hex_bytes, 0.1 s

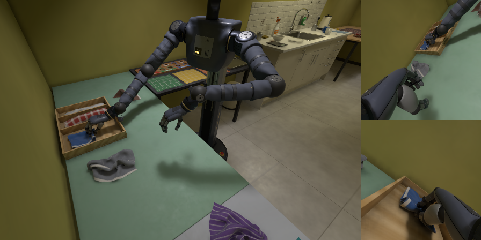R -507 704 765, -45 84 -30, -70 -54 -46, 0, tips 17 40 125, 24 55 127, 5 54 127, -13 47 122, -28 49 110. L -34 550 649, -7 100 -4, 100 8 5, 34, tips 15 -22 124, 21 -71 125, 4 -71 125, -13 -72 122, -28 -73 109. Base. Camera 732, 1 61 79, 100 -2 0

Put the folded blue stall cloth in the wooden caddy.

7FE80F802800800800FFF8007EA80780080080080080080080080E8017FF80D800800800800800800800A68800800800800800800800800800800800800800800800800800800
